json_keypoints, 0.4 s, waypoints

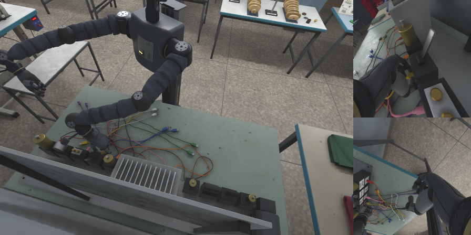R 657 -243 153, -24 91 -34, 9 -33 -94, 10, tips 18 29 107, 18 65 108, 6 43 74, -10 41 66, -22 40 59. L 648 211 29, 22 15 -96, 49 -87 -2, 4, tips 18 -33 106, 19 -59 109, 7 -45 63, -10 -43 56, -22 -41 51. Base. Camera 683 678 862, -46 -34 -82, -65 76 5
{"right": {"points": [685.2, -352.7, 193.8, 655.5, -238.4, 167.4, 658.2, -248.4, 138.8], "thumb": [17.7, 28.6, 106.6], "index": [17.9, 65.0, 107.9], "middle": [6.0, 43.2, 74.2], "ring": [-10.1, 40.5, 65.8], "little": [-21.7, 39.6, 59.4]}, "left": {"points": [621.6, 193.5, 145.1, 654.0, 200.8, 29.2, 642.4, 221.7, 29.7], "thumb": [17.5, -33.1, 106.0], "index": [18.6, -58.8, 108.9], "middle": [6.7, -45.2, 62.6], "ring": [-10.0, -43.2, 55.8], "little": [-21.8, -41.5, 50.9]}, "base": [0.0, 0.0, 0.000]}

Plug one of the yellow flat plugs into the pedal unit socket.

{"right": {"points": [684.5, -352.4, 194.4, 654.8, -238.1, 168.0, 657.5, -248.2, 139.3], "thumb": [17.4, 28.3, 106.1], "index": [17.9, 65.6, 107.9], "middle": [5.9, 43.5, 73.9], "ring": [-10.0, 40.5, 65.9], "little": [-21.6, 39.6, 59.5]}, "left": {"points": [620.7, 194.6, 144.9, 652.9, 202.3, 29.0, 642.0, 221.8, 29.4], "thumb": [17.8, -31.9, 106.2], "index": [18.5, -59.6, 108.9], "ring": [-10.2, -43.4, 55.6], "little": [-21.4, -41.5, 50.9]}, "base": [0.1, 0.0, 0.000]}
